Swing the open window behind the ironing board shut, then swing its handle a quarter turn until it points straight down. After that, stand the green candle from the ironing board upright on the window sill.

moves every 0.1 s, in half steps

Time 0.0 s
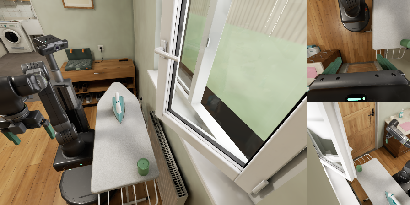C538 R387622337500600501597499525110e351588419

R500500500500500500497
R514504500501496494500
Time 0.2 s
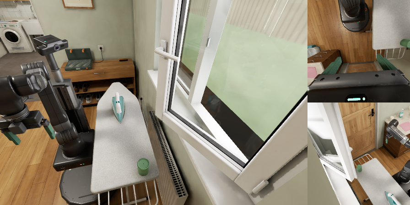C538 R387622337501600501597499526110e351588419

R539510501506492487493
R566514501508488479500
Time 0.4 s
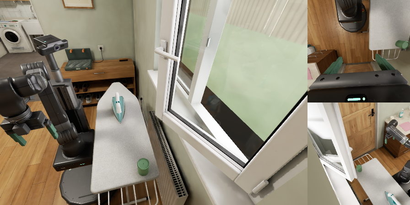C538 R392623337506600504595493529103e351588418

R584516501511484471496
R595514507511482467500
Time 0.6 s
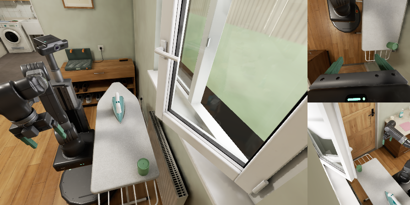C538 R399625338514599507593484533099e353588416

R599514515514482466496
R600508521514482466500
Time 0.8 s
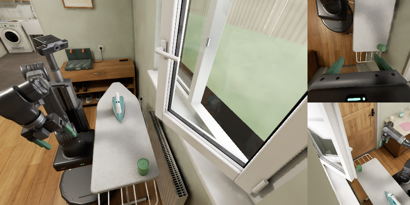C538 R413627340528595515587469539095e354588414

R599500519514484466495
R599494519515486465500
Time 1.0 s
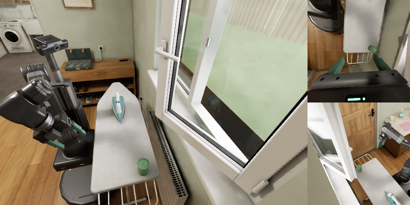C538 R423627342538590522580457542090e356588411

R599490522516486463496
R596484525518486464500
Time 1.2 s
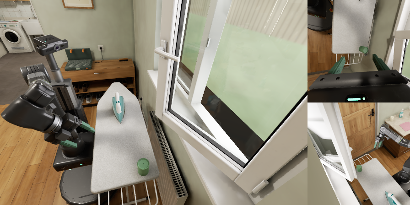C538 R434626344548583529571444543086e358588409

R592478527518488464495
R588472529520490465500
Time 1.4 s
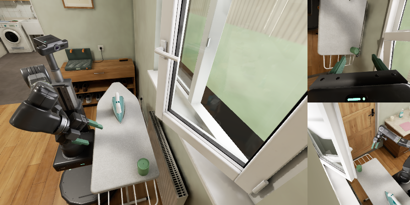C538 R441624346554577535564436542081e360588406

R583470529520490465496
R581466529520492465500
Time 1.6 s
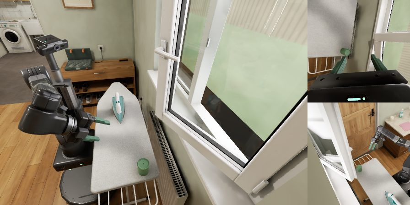C538 R453620350563564544551423538077e362588403

R578460530521492466495
R574456532523492467500
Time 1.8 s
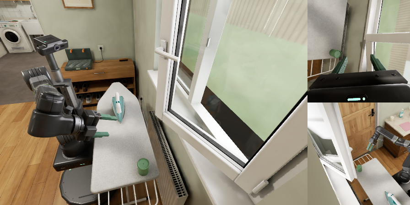C538 R459617353567556549543417535072e364588401

R571454530524494465496
R566450530526494467500
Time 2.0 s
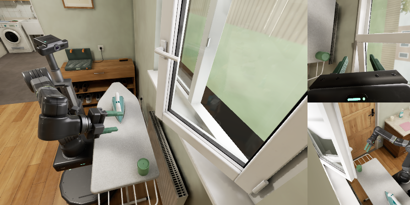C538 R469611357573539556529408526068e366588399

R562448525526496467495
R559444523526496469500
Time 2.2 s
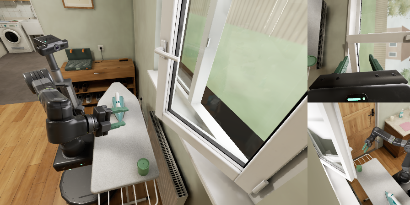C538 R474607359575529560521404520063e368588397

R556440521526496469497
R548444518524498473500
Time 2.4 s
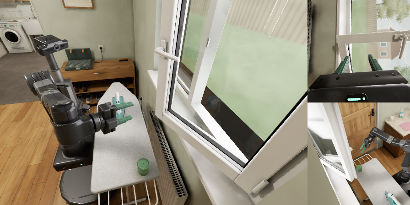C538 R482599362576512563508401509060e371589395

R535456512521498478500
R519470507514500485500
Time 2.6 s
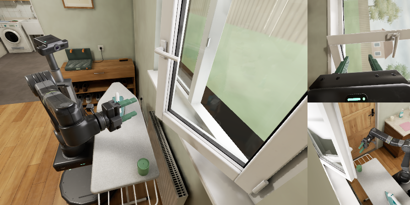C538 R485595363576502564501400502060e373589393

R506486501507500493500
hold
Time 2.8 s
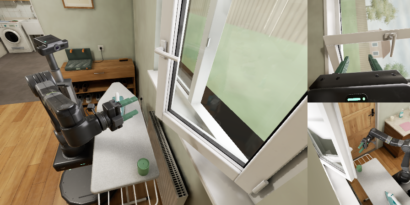C538 R486594363577499564499400500060e373589393

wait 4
R496498502
hold
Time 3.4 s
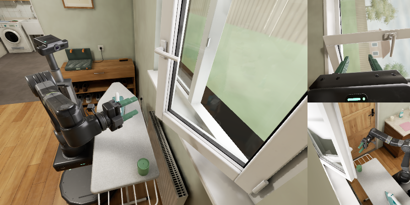C538 R486594363577499564499400500060e373589393

hold
hold
hold
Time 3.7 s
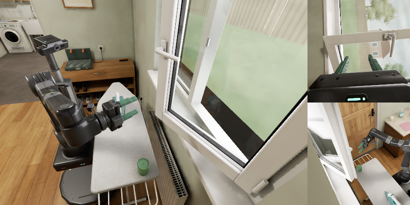C538 R486594363577499564499400500060e373589393

R497492501e500494500
R497482501e500482500
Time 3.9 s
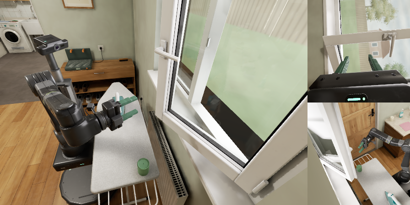C538 R486593363577499564499400500060e373589393

R497470501e500470500
R499462502e500462500
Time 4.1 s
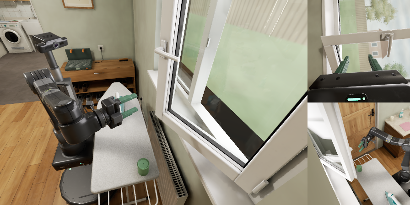C538 R486589363577499564499400500060e373586393

R499452502e500458500
R497444501e500456500
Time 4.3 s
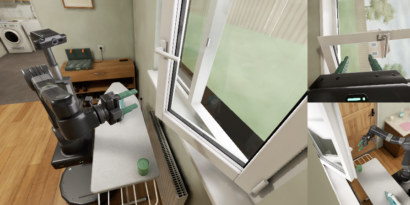C538 R486585363577499564499400500060e373581393

R497446501e500456500
R497454501e500456500
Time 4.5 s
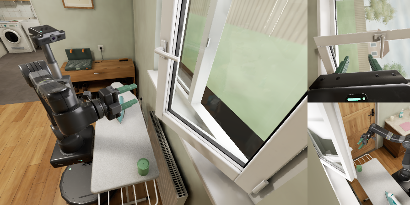C538 R486578363577499564499400500060e373577393

R497458501e500456500
R497456501e500456500
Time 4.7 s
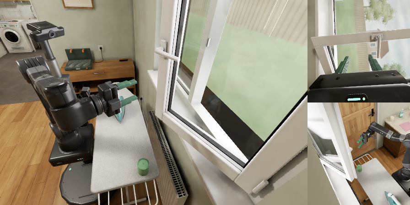C538 R486574363577499564499400500060e373572393

R497456501e500456500
R499456502e500456500
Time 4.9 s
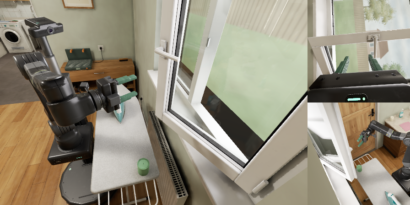C538 R486570363577499564499400500060e373567393

R499456502e500456500
R497454501e500456500
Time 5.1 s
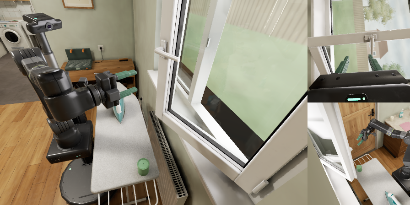C538 R486564363577499564499400500060e373563393

R497456501e500456500
R497454501e500456500
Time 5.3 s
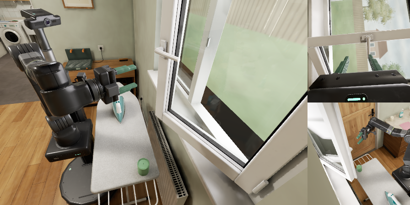C538 R486560363577499564499400500060e373558393

R497454501e500456500
R497456501e500456500
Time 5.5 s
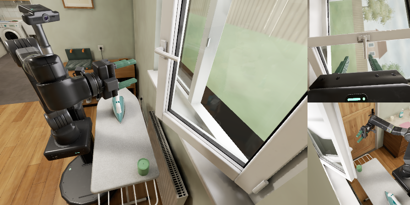C538 R486555363577499564499400500060e373553393

R497456501e500456500
R497456501e500456500
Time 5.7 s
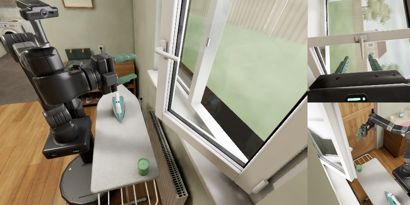C538 R486551363577499564499400500060e373548393

R497460501e500456500
R497466501e500456500
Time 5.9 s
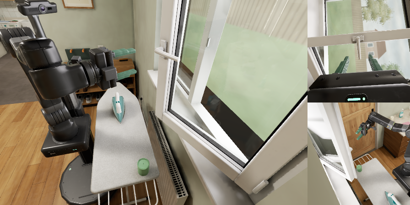C538 R486547363577499564499400500060e373544393

R499476502e500468500
R499488502e500484500
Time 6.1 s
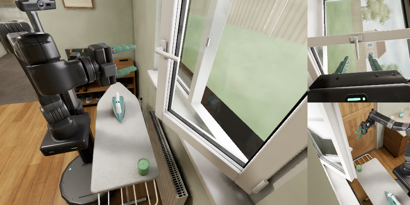C538 R486544363577499564499400500060e373540393

hold
hold
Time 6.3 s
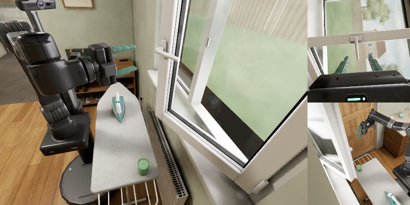C538 R486544363577499564499400500060e373539393

R524498508499500502500
R551502516498500503500
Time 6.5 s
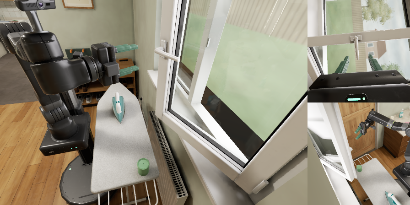C538 R489544364577500564500400501060e374539393

R582508523498500503500
R595510529497500505500
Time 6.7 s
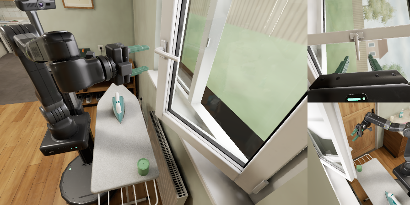C538 R499545367576502565501400501060e378541391

R599508538495500504500
R592504546
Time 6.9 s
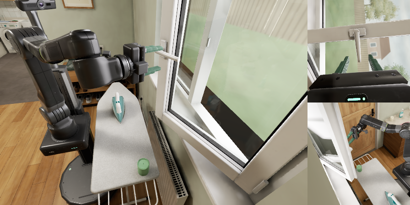C538 R510546371576504565503400503060e385542389

R573502546499502502500
R552502542
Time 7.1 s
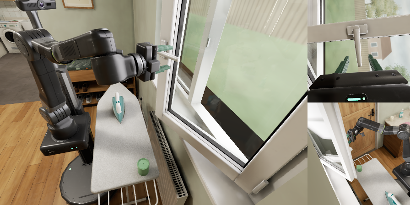C538 R516547375576505564504400503060e390544388

R532498532
R519498522
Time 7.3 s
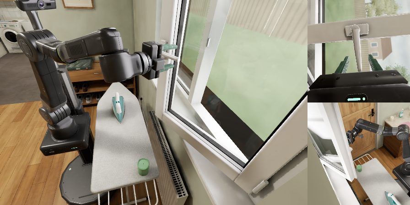C538 R520547379576505564504400503060e392544389

R510498511
hold
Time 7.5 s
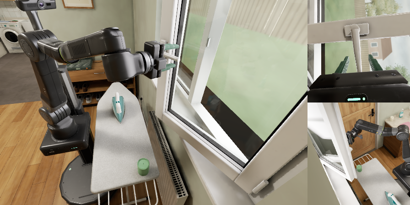C538 R522547380577505564504400503060e393545389

hold
R497498501500500500460
R496498502500500500460
R496498502500500500460
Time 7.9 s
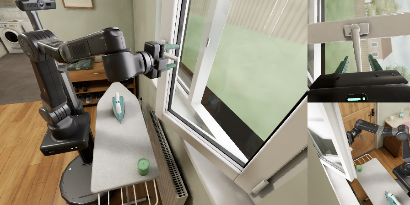C538 R522547380577505564504400503060e393545389

hold
R497498501500500500460
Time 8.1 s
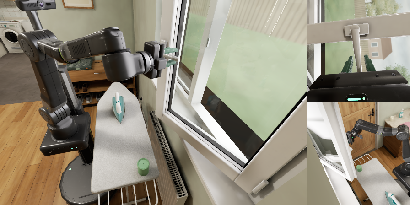C538 R522547380577505564504400503024e393545389

R497498501500500500476
hold
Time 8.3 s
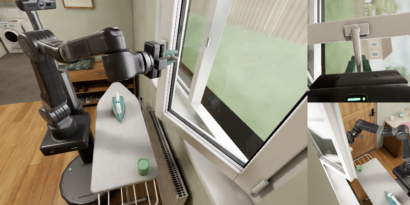C538 R522547380577505564504400503020e393545389

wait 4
R496496500
R496494500
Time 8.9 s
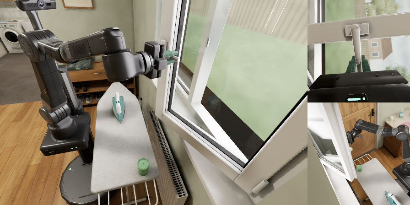C538 R522547380577505564504400503017e393545389

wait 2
R512492515499506497500
R530492531499512497500
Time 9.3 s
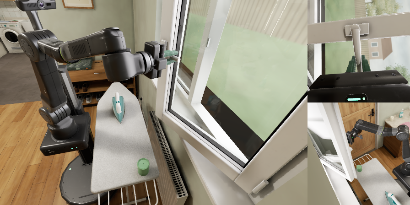C538 R523547381577505563504400503017e393544390

R553494547501518498500
R563494554501522498500
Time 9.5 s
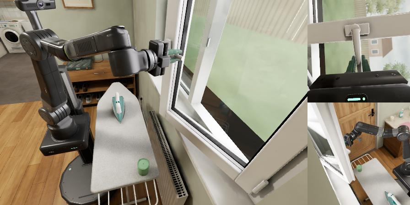C538 R527547384580505559504400503017e394544392

R567494551501522498500
R565494548500520500500
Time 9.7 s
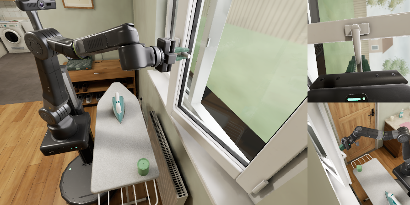C538 R537547391587505550505400503017e396545396

R565494543500520500500
R568494543501520498500
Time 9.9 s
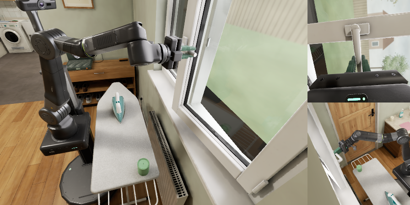C538 R544547395590506542505400503017e399546398

R567494537501520498500
R558494532501516498500
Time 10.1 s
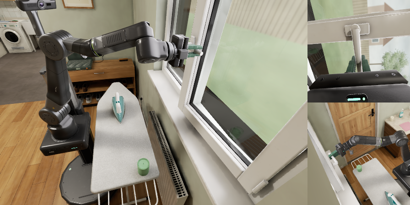C538 R552547399594506535505400502017e404548401

R544492523499512497500
R532492517499508497500
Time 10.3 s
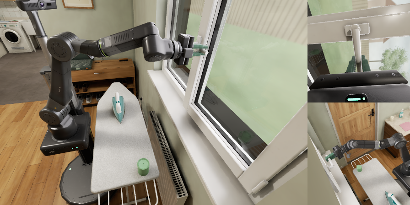C538 R558547401595506529505400502017e409550403

R523492512501506498500
R517492511501504498500
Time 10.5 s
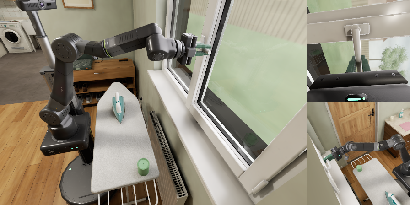C538 R561547403596506527505400502017e411551405

R514492509501504498500
R507492507
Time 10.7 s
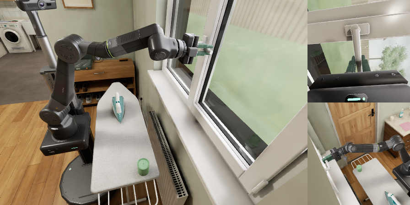C538 R563547403597506525505400502017e413552405

R507492507
hold
